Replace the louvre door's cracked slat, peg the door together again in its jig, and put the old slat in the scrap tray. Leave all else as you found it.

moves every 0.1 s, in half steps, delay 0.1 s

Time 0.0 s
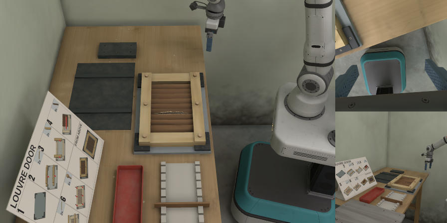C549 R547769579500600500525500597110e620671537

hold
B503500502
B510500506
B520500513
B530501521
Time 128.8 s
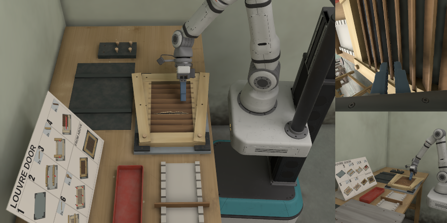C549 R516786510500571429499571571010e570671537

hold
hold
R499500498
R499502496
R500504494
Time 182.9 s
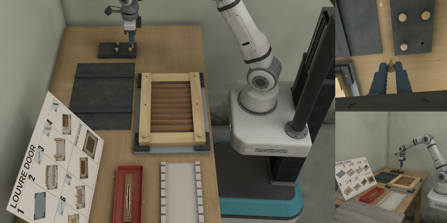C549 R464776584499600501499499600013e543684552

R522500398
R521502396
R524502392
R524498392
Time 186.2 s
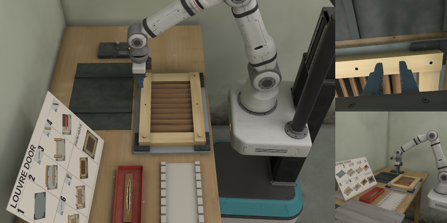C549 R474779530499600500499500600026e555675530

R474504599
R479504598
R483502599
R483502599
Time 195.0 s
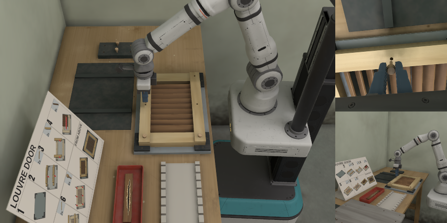C549 R480781508500600500499500600014e558674524

R499500502
R498502501499500502500
R498502501501500504500
R498502501
R499500502501500502500
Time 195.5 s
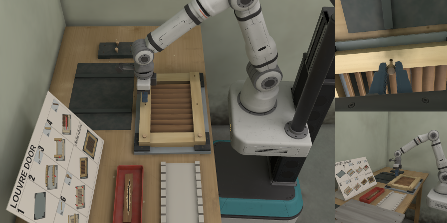C549 R479781509498600500500500600014e558674524

R499502502499500502500
R500502500499500504500
R500502500501500504500
hold
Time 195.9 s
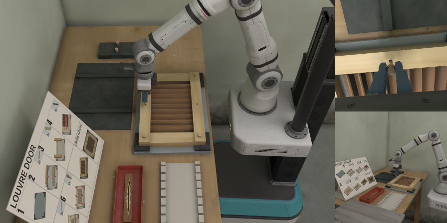C549 R479782509496600500500500600014e559674524

R500502500501500502500
R500502500499500504500
R500502500
R499500502499500502500
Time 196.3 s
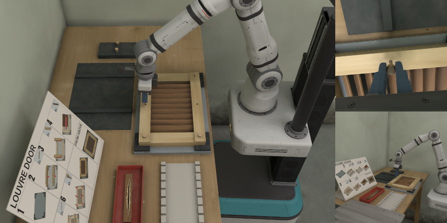C549 R479782509493600501500499600014e559674524

hold
hold
hold
R502502499
R505502497
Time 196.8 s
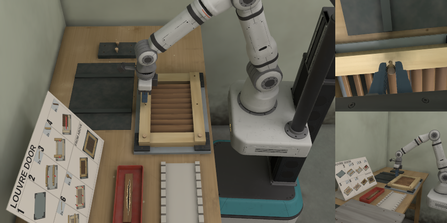C549 R479782509493600501500499600014e560674524

R505502497
R502502499
hold
hold
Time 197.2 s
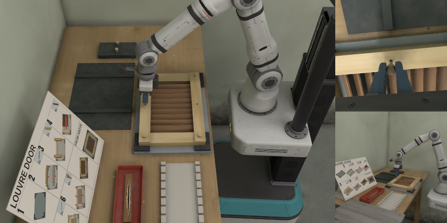C549 R480783509493600501499499600014e560674524

hold
R500502500
hold
R499504502
R499504502
R498506501
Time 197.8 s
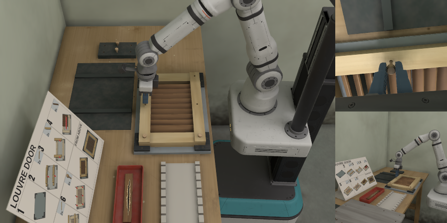C549 R480783509493600501499499600014e560674524

R498508499
R500510500
R502508501
R502504501
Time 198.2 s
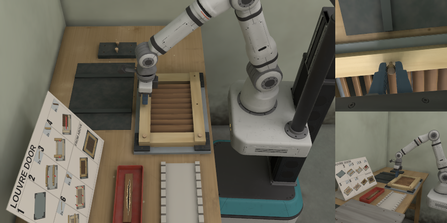C549 R479785509493600501500499600014e559674524

hold
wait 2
R499504502
R499506502
R498510501
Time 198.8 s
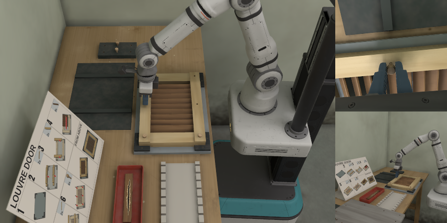C549 R480786509493600500499500600014e558674524

R498510501
R498512501
R498510501
R498512501
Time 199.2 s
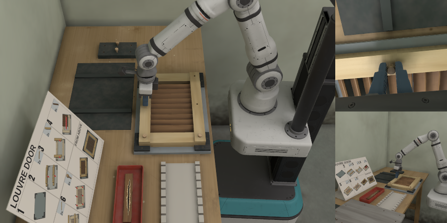C549 R480787509494600500500500600014e557675523

R498512501
hold
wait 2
R499504502
R499500502502500501515
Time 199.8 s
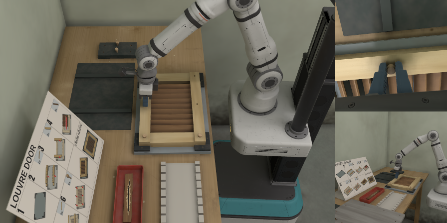C549 R479788509493600500500500600014e557675523

R499498502502500501509
hold
hold
R501498498501500498500
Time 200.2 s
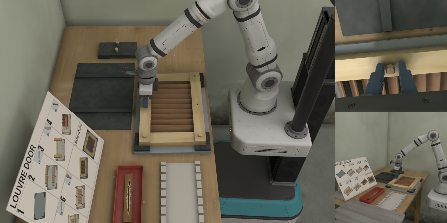C549 R479788509493600501500499600023e557675523

R501492498500500494500
R502486499497500487500
hold
R500496500
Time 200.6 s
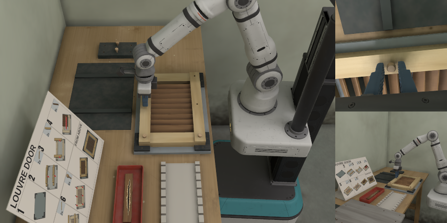C549 R480786509499600500499500600023e556675523

hold
hold
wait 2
R499502502501500498478
hold
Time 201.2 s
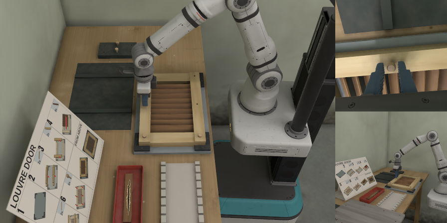C549 R480786509499600500499500600023e556675523

R500502500500500500500
hold
hold
hold
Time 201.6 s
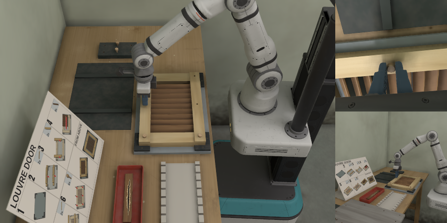C549 R479786509499600500499500600014e555675523

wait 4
R500504500
R501506502
R501510502
R501512502
R501516502
R501518502
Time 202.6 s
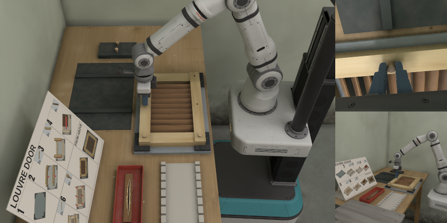C549 R479786509499600500499500600014e555675523

R502520501
R500518500
R500518500
R500516500
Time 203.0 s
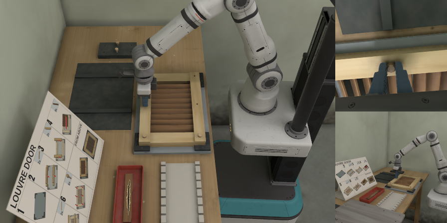C549 R480788509499600500499500600014e554676523

hold
hold
R501516498
R501518498
R501522498
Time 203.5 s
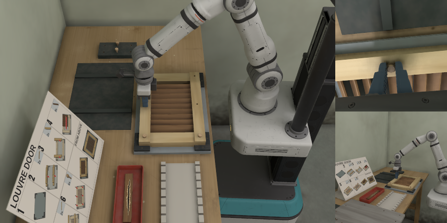C549 R480788509499600500499500600014e554676523

R500524500
hold
hold
R500514500
R499508502
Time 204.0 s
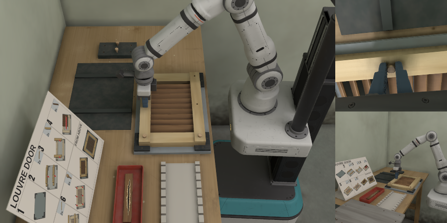C549 R479789509499600500499500600014e553676523

R499500502
R499494502
R499492502
R500490500
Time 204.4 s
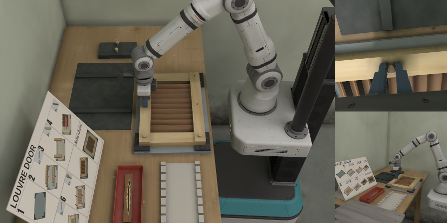C549 R479789509500600500499500600014e554676523

hold
hold
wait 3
R500494500
hold
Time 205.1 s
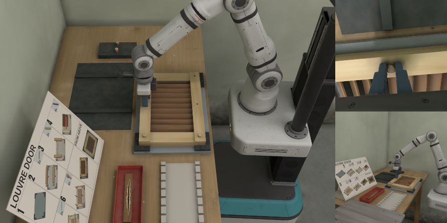C549 R480788509500600500499500600014e554676523

R498494499
hold
hold
R498502499
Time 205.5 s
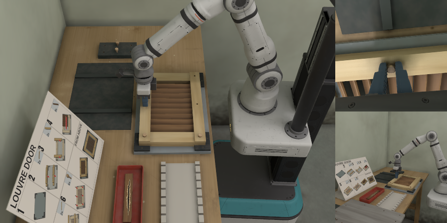C549 R480788509500600500499500600014e554676523

R498508499
R500512500
R502510501
hold
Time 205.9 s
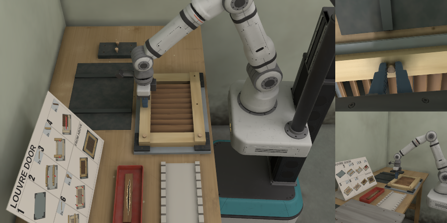C549 R479789509500600500499500600014e554676523

hold
R502502501
R502498501501500498514
R502496501501500498513
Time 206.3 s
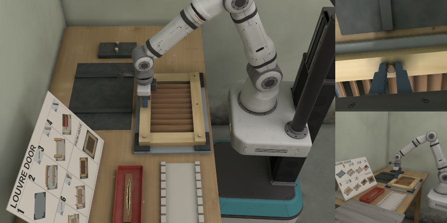C549 R479789509499600500499500600014e554676523

R500494500
hold
R500498500
hold
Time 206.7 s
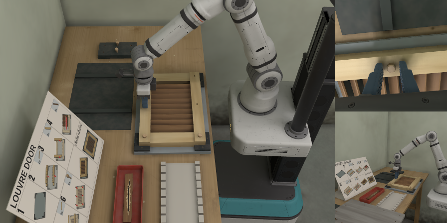C549 R479788509500600500499500600027e554676523

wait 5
R500502500
hold
R502502501
hold
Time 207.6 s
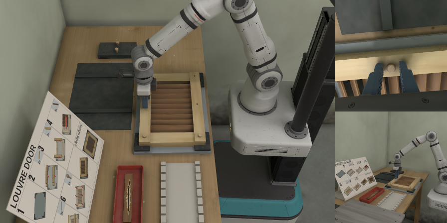C549 R479788509500600500499500600027e554676523

R500500500
hold
R500496500
R500490500
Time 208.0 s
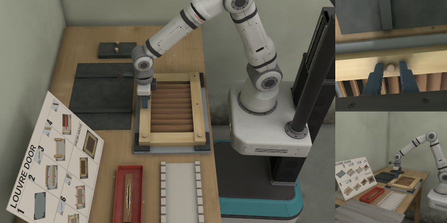C549 R480788509500600500499500600027e554676523

R499480502
R499470502
R497468510
R490472522
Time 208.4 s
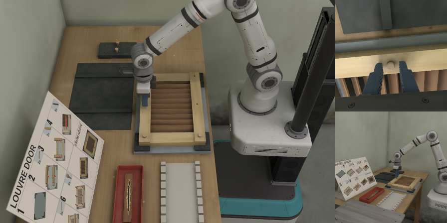C549 R479785509500600500499500600027e556675523

R482484543
R475492559
R471500575
R466502586
